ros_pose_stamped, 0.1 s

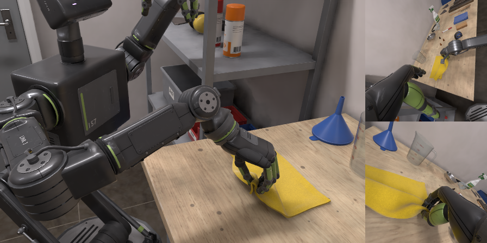R 576 -86 57, 12 2 -99, 94 31 12, 4, tips 16 39 123, 21 58 125, 4 58 125, -13 54 122, -28 56 109. L 292 47 353, 0 0 -100, -100 0 0, 96, tips 15 12 123, 21 -106 124, 4 -106 125, -13 -107 122, -28 -104 102. Camera 672 -642 520, -38 78 -50, 90 44 1
right_pose: {position: {x: 0.5757, y: -0.0861, z: 0.0572}, orientation: {x: 0.587, y: 0.807, z: 0.044, w: 0.040}}
right_gripper: {position: 0.0039}
right_thumb: {thumb_x: 0.0155, thumb_y: 0.0390, thumb_z: 0.1229}
right_index: {index_x: 0.0206, index_y: 0.0583, index_z: 0.1248}
right_middle: {middle_x: 0.0036, middle_y: 0.0577, middle_z: 0.1247}
right_ring: {ring_x: -0.0128, ring_y: 0.0540, ring_z: 0.1217}
right_little: {little_x: -0.0279, little_y: 0.0562, little_z: 0.1087}
left_pose: {position: {x: 0.2918, y: 0.0471, z: 0.3531}, orientation: {x: 0.707, y: -0.707, z: -0.001, w: 0.000}}
left_gripper: {position: 0.0960}
left_thumb: {thumb_x: 0.0150, thumb_y: 0.0120, thumb_z: 0.1231}
left_index: {index_x: 0.0211, index_y: -0.1056, index_z: 0.1242}
left_middle: {middle_x: 0.0040, middle_y: -0.1062, middle_z: 0.1253}
left_ring: {ring_x: -0.0126, ring_y: -0.1069, ring_z: 0.1215}
left_little: {little_x: -0.0282, little_y: -0.1044, little_z: 0.1022}

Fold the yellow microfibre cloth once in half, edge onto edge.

right_pose: {position: {x: 0.5834, y: -0.0834, z: 0.0620}, orientation: {x: 0.578, y: 0.813, z: 0.049, w: 0.048}}
right_gripper: {position: 0.0010}
right_thumb: {thumb_x: 0.0155, thumb_y: 0.0410, thumb_z: 0.1229}
right_index: {index_x: 0.0205, index_y: 0.0568, index_z: 0.1244}
right_middle: {middle_x: 0.0037, middle_y: 0.0569, middle_z: 0.1245}
right_ring: {ring_x: -0.0128, ring_y: 0.0539, ring_z: 0.1217}
right_little: {little_x: -0.0278, little_y: 0.0559, little_z: 0.1087}
left_pose: {position: {x: 0.2917, y: 0.0472, z: 0.3531}, orientation: {x: 0.707, y: -0.707, z: -0.001, w: 0.000}}
